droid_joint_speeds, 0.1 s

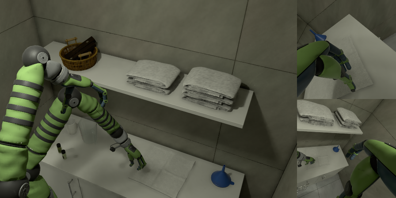R joints -84 26 -30 44 -29 105 41, 355 69 755, 0 0 -100, 100 0 0, 118, tips 15 -28 141, 23 110 144, 6 110 144. L joints -6 35 -27 115 -102 -30 46, 595 278 76, 3 -2 -100, -69 72 -4, 36, tips 15 -15 147, 23 -66 144, 6 -66 143. Torso joints 529. Camera 307 -749 1414, 27 74 -62, 94 -34 0

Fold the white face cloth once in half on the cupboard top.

[0.01, 0.00, 0.00, 0.00, 0.00, 0.00, 0.00, 0.00, 0.000, 0.000, 0.000, 0.000, 0.000, 0.000, 0.000, 0.000, 0.000, 0.00, -0.02, 0.00, 0.04, 0.03, 0.01, -0.04, 0.69, 0.000, 0.000, 0.000, 0.000, 0.000, 0.000, 0.000, 0.000, 0.000, 0.000]
